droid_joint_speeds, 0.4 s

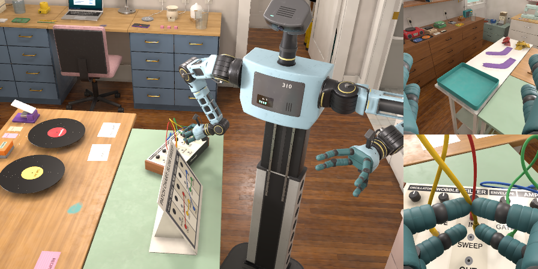R joints -56 58 -47 103 148 97 89, -57 -503 147, 9 -88 -46, -100 -9 0, 0, tips 19 -7 109, 19 8 109, -19 12 120, -19 -12 120. L joints 74 99 -67 119 -61 15 -114, 544 329 631, 88 -45 -15, -45 -89 0, 112, tips 19 66 131, 19 -66 131, -19 -66 131, -19 66 131. Torso joints 933. Base. Camera 1577 447 1374, -75 -39 -54, -47 88 2

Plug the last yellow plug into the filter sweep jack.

[0.00, 0.00, 0.00, 0.00, 0.00, 0.00, 0.00, 1.00, 0.000, 0.000, 0.000, 0.000, 0.000, 0.000, 0.000, 0.003, 0.003, 0.000, -0.007, 0.007, 0.00, 0.00, 0.00, 0.00, 0.00, 0.00, 0.00, 0.00, 0.000, 0.000, 0.000, 0.000, 0.000, 0.000, 0.000, 0.000, 0.000, 0.000, 0.000, 0.000, 0.000, 0.000, 0.000, 0.000]
